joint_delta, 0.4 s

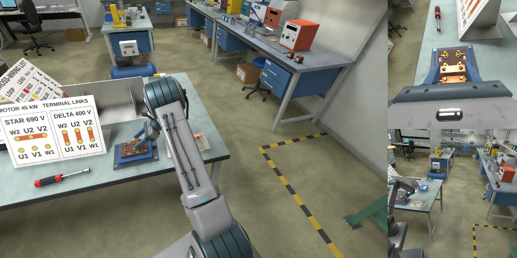R joints 4 52 -14 91 75 69 42, 656 40 84, 21 78 -59, 97 -26 0, 59. Torso joints 555. Base. Camera -5 108 722, 63 -38 -68, -51 -86 0

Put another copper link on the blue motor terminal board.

R494500503500504493503490 B500500500
